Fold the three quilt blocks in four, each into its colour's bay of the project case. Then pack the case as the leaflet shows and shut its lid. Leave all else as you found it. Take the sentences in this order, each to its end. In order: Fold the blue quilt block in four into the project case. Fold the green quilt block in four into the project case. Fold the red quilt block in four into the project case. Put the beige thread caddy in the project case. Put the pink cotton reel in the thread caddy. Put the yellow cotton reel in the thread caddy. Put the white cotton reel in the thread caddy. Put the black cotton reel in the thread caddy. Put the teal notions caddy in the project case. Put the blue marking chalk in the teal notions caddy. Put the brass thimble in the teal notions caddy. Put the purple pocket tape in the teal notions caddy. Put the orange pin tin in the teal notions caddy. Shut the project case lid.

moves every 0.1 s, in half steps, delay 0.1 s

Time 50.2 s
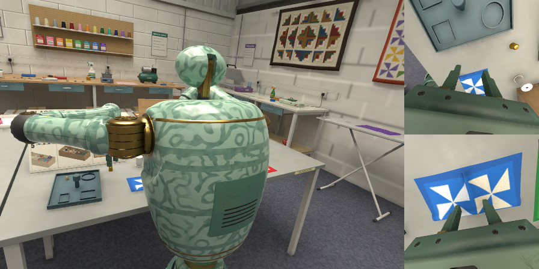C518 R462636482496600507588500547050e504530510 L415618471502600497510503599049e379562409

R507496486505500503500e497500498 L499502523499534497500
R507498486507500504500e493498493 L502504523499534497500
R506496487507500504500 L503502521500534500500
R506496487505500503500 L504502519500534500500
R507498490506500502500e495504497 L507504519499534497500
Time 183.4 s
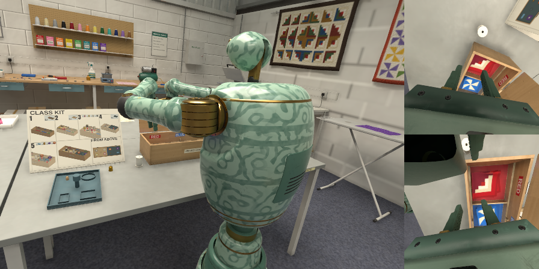C518 R463593542495600497434499576044e538545545 L446592526513599511434500575044e440547450

B474459565
B473457569
B472454572
B471452575
B470451578
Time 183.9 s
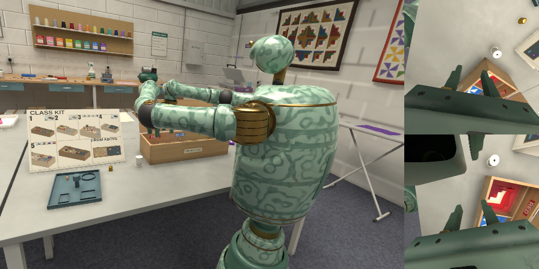C518 R465593522496600496418499557044e537545544 L452592502509599514417500557044e465547428

B470451579
B469450580
B469449580
B470450580
B470451578
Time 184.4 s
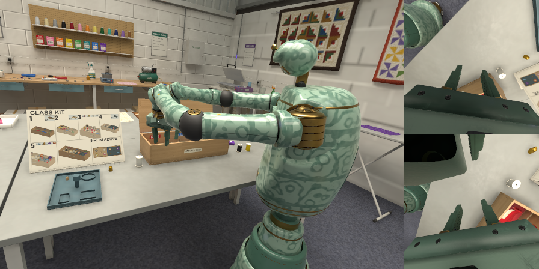C518 R474592500498600495405499530044e536545542 L467592477505599516405500530044e501547410

B470452576
B471453574
B473455571
B474458567
B475461563
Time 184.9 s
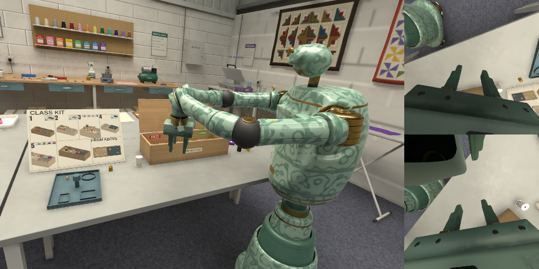C518 R487592483499600494400499503044e535545540 L487592459500599517400500503044e538547403

B477464559
B479467553
B481471547
B483475541
B486479534
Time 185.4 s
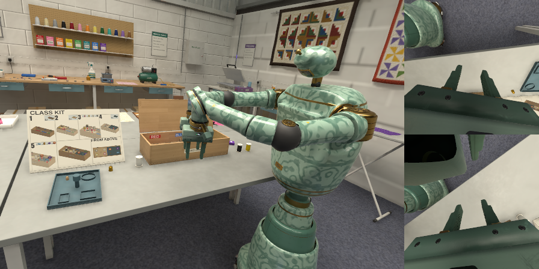C518 R499592473500600494401499483044e535545538 L504592449497599517402500483044e566547405

B489483528
B492487521
B494492513
B497496506
hold
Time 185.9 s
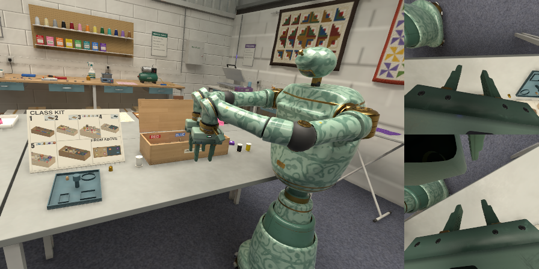C518 R505593469501600494403499475044e535545537 L511592447495599516403500475044e579547408

hold
hold
hold
E499499
E488497
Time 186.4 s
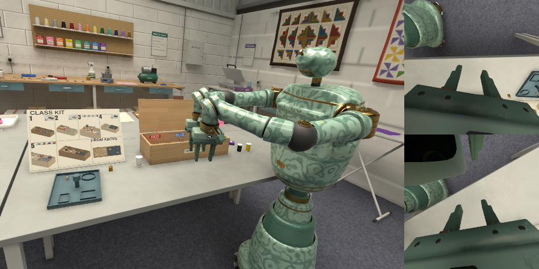C518 R505592469501600494403499475044e535545537 L511592446495599516403500475044e579547408

E464492
E431485
E398478
E372472
E357469
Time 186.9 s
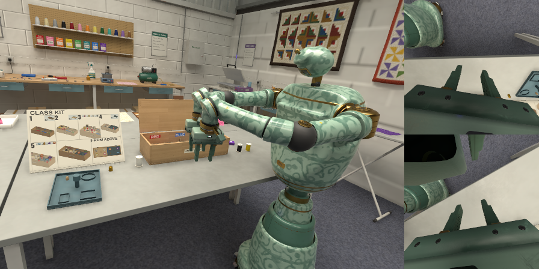C518 R505593469501600494403499475044e535545537 L511592446495599516403500475044e579547408

E353468
E362470
E383475
E414481
E449489
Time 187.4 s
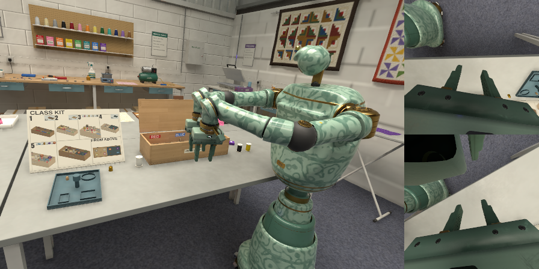C518 R504592469501600494403499475044e535545537 L511592446495599516403500475044e579547408

hold
hold
hold
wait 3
B500499500
B503493500
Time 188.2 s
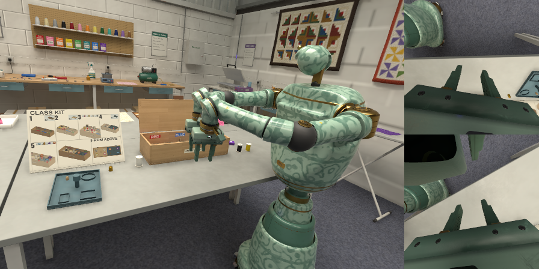C518 R505593469501600494403499475044e535545537 L511592446495599516403500475044e579547408

B508484500
B510480500
B508482500
hold
hold
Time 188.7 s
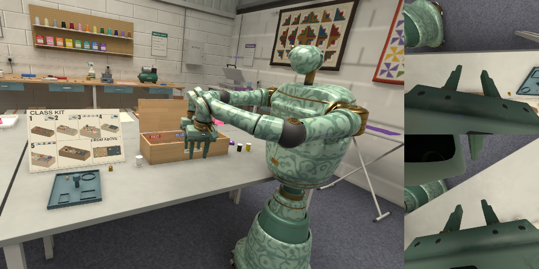C518 R498593476501600494403499475044e530545543 L505593453496599516403500475044e574547414

hold
hold
hold
hold
hold
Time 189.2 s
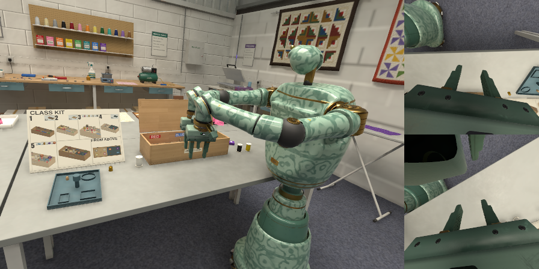C518 R498593476501600494403499475044e530545544 L505593453495599516403500475044e573547414

hold
hold
hold
R498500523501496501500 L507498495499498499500
R495500547504490504504 L514500491499494499500
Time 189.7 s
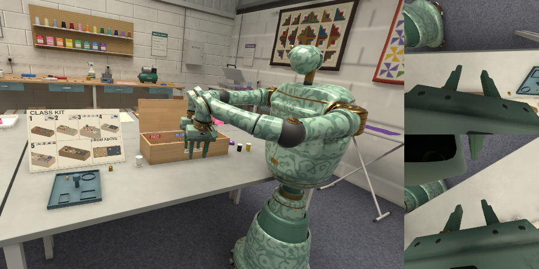C518 R499593475501600494403499475044e530545544 L505592453495599516403500475044e573547414

R491502575509484505500 L522500488496490499500
R490504594510480507500 L529500483494488497505
R492504601513478506500 L530500479494488497500
R495502604513476506500 L529500480496488496500
R496502602513478506500 L529500480496488496497
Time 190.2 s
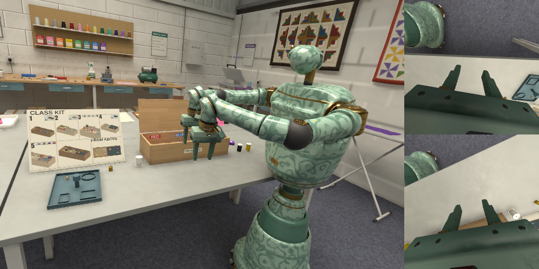C518 R496593495495600501408496461048e527546561 L511593449496599512406500466049e577547408

R499504602513478506500 L532498480494488497500
R501504600513478506500 L532498480494488497500
R503504600513478506500 L530500479496488496500
R506504600513478506500 L529500480496488496500
R509504597513476506504 L529500480494486497503
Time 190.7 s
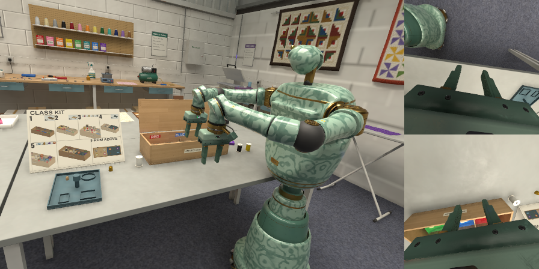C518 R496594522487599510419495442048e528547584 L519593443497600507410500456046e582545402

R512504597513476506500 L530500482494486497500
R513504596513478506500 L530500482496488496500
R514504594513478506500 L529500480496488496500
R519504593513478506500 L527500482496488496500
R520504591512482508500 L529500480497488497500
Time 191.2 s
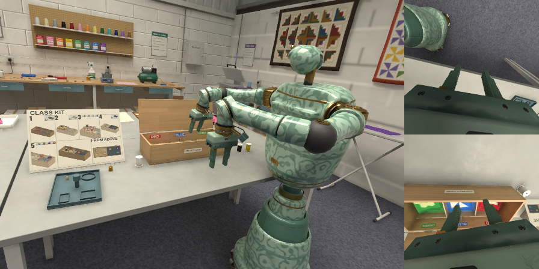C518 R499596547478596517433498426052e537548605 L526593438499600502416500445049e587543396

R523504588509484508503 L530500482497488497500
R528504585506486508500 L529500480499488499500
R534502585506490508495 L526500483500488500500
R538502586506492508500 L528500485500490500500
R542502584506490508500 L528500485500490500500
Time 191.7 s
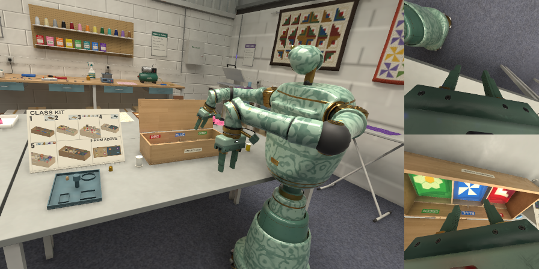C518 R506597571467592520445499417050e554547626 L533593433500600500423500436049e592541391

R544504583506490508500 L528500485500488500500
R546504583506490508500 L528500485499488499500
R548506584506490508500 L527500482499490499500
R548506584503490508500 L527500482500490500500
R548504584503490508500 L527500482501488499500
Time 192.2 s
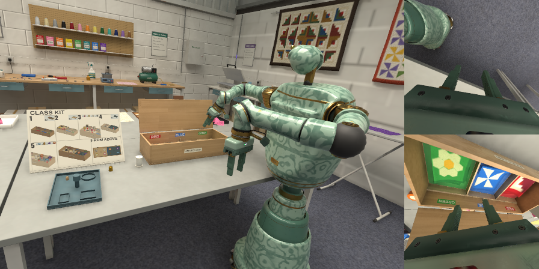C518 R517598593458588522453499412050e580537641 L541594429500600500430500429049e599541386

R549502585506492508500 L529500483501488499500
R545504587506492508500e616456500 L527500482500488500500
R541508586503490508500e613466492 L527502482500488500500
R540508587503486508500e608470482 L527500482500490500500
R540508587503482508500e598470476 L527500482500490500500
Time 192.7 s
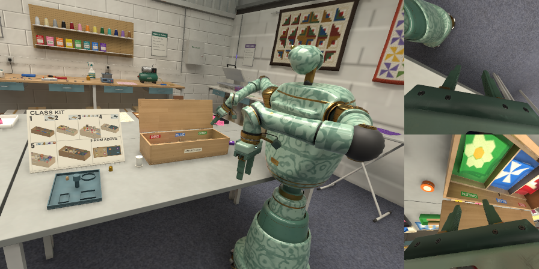C518 R529600616449584521461499408050e612525643 L548594424500600500438500421049e607540381

R541510591500476508500e584466471 L529500480499488499500
R544514594500472508500e557452470 L530500482499488499500
R546516596500472508500e516438474 L530502482500488500500
R540514593502472510500 L530502482501488499500
R528514588502472510500 L529502480501490499500
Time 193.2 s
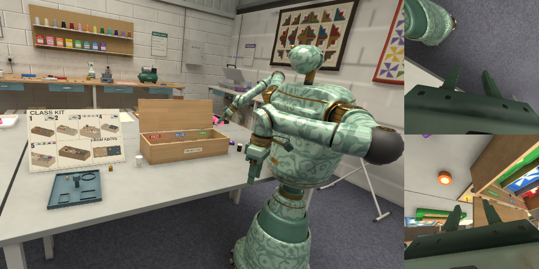C518 R541604641440579510482499402050e629513636 L556594419500600500447500415049e615540378

R517516580502470510500 L525500482500490500500
R499516564500470508500 L522500485500490500500
R484516550499470507500 L519500488500490500500
R475518539499468504500 L516500488500492500500
R472518537499466504500 L515500489499494499500
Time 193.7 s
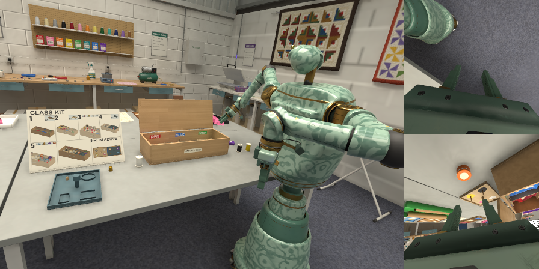C518 R544608661434574493510500400050e611507637 L562595414500600500455500410049e623540375

R469520534499466504500 L515498489499494499500
R469520534499468504500 L514498491500494500500
R468520533499468504500 L512500492500494500500
R467518530500468503500 L510500492500494500500
R471516523500474503500 L507500495
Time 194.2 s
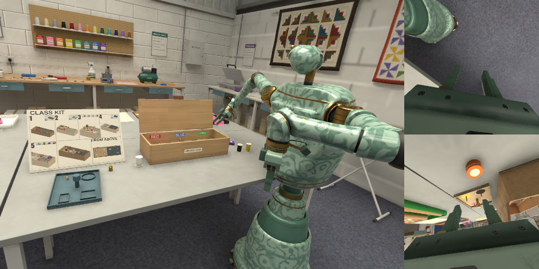C518 R536613670437572471540499408050e596522642 L566594412500600500461500408049e628540374

R479510514500482503500 L504500498500496500500
R489504506
R496500502501498501500 L501498499
hold
hold
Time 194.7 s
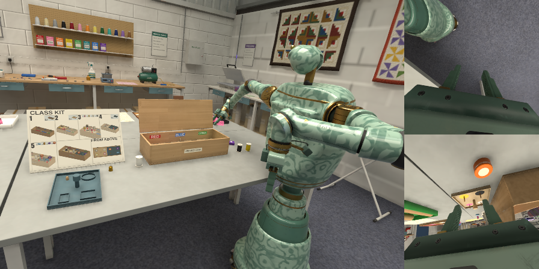C518 R531616673441571462553500415050e589532643 L567594411500600500463500407049e629539374

hold
hold
hold
L500502500
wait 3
R488504495
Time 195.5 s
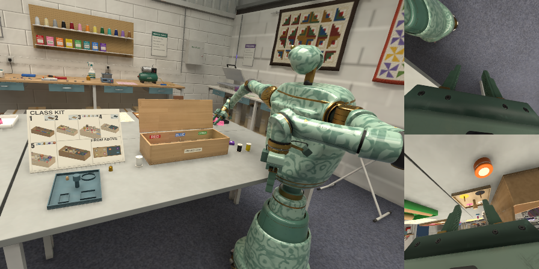C518 R531616673440571463553500415050e589532643 L566595411500600500463500407049e629540374

R474510487
R458518478
R446524473
R442526472
R443528470
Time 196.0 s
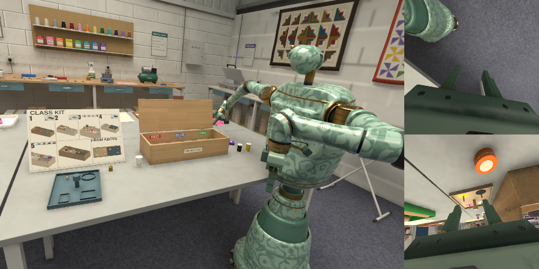C518 R523619669440571462553500415050e586535642 L567595411500600500463500407049e629540374

R445530469
R445532469
R443532470
R446534470
R453540474
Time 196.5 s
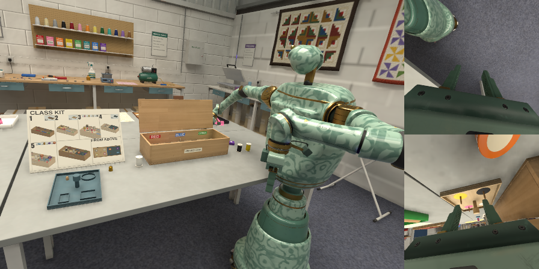C518 R508628661441571462553500415050e579544640 L567595411500600500463500407049e629540374

R464546478
R477544484
R488536492
R497522497
hold
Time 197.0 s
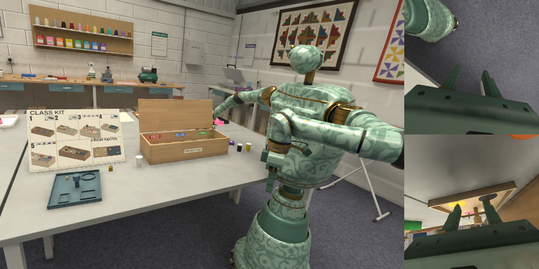C518 R499639656441571462553500415050e571555635 L566595411500600500463500407049e629540374

hold
hold
R500500500499500501500
R500504500
R500508500
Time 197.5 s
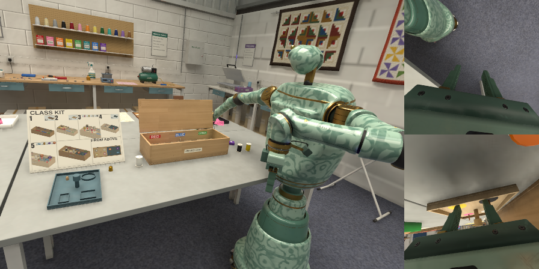C518 R499640656440570462553500415050e571557635 L567595411500600500463500407049e629540374

R500508500
R500508500
R500508500
R500500500
hold
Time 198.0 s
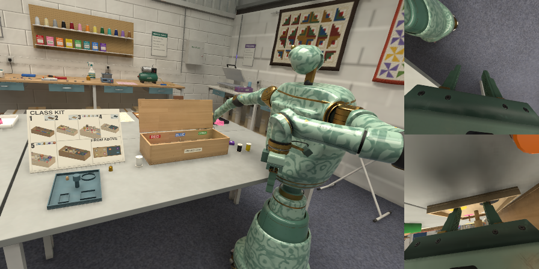C518 R499641656440570462553500415050e570559634 L567595411500600500463500407049e629540374

R500500500
hold
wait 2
R507500504
R513500506
R522500512
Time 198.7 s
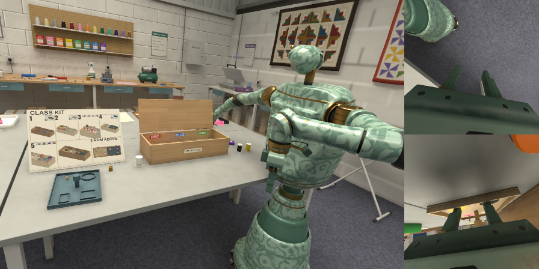C518 R499641656440570462553500415050e570558634 L566595411500600500463500407049e629540374

R525500514
R528500517501500499500
R529500518
R529498518
R528498517
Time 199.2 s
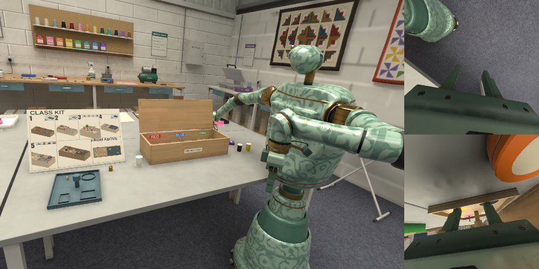C518 R506641660440571463553500415050e573557636 L566595411500600500463500407049e629540374

R525500517
R525500517
R526500516
R526500516
R522500515
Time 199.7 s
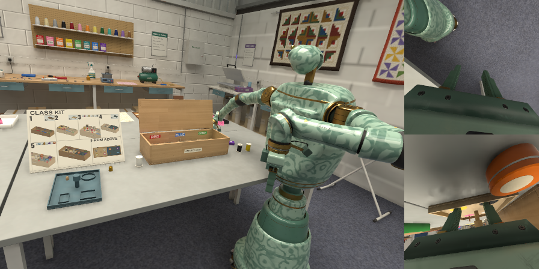C518 R513641664440571463553500415050e575557636 L566595411500600500463500407049e629540374

R515500511
R509500505
hold
hold
hold
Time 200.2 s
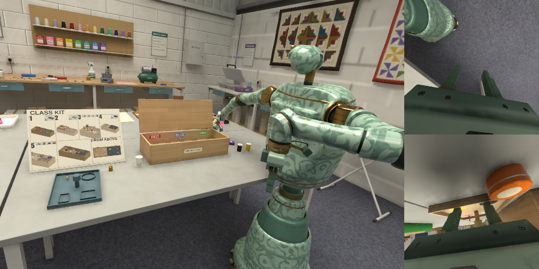C518 R516641666440571463553500415050e576558637 L567595411500600500463500407049e629540374

R496490496
R490476491
R479464484
R471462479
R463464475
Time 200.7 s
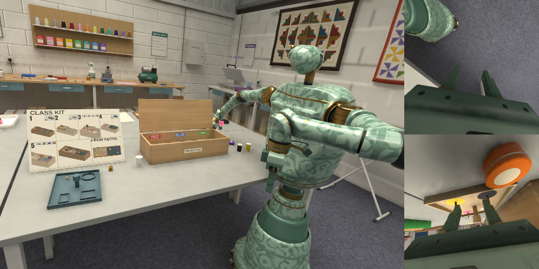C518 R513636664440571463553500415050e576552638 L567595411500600500463500407049e629540374

R458470472
R453478468
R453484471
R461488475
R472492480
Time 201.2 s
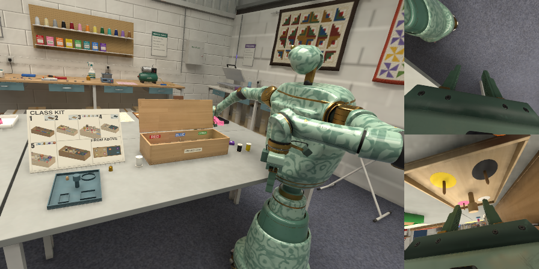C518 R501630656440571463553500415050e576546639 L567595411500600500463500407049e629540374

R487496491
hold
R500498500
hold
R499500499
R490506496
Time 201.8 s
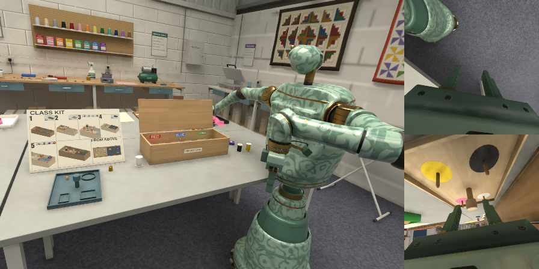C518 R498629654440571463553500415050e576546639 L566595411500600500463500407049e629540374

R483512492500500500503
R480516490
R481518488500500500489
R481518488
R483516490
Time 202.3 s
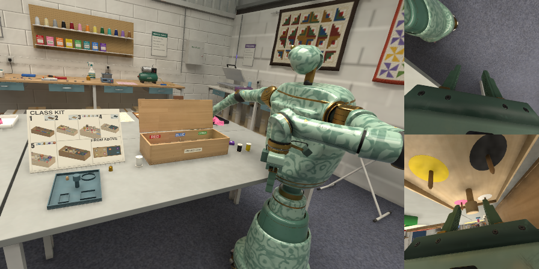C518 R494633652440571462553500415042e573551637 L567595411500600500463500407049e629540374

R490510493
hold
hold
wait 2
R500500500500500500460
R500500500500500500460
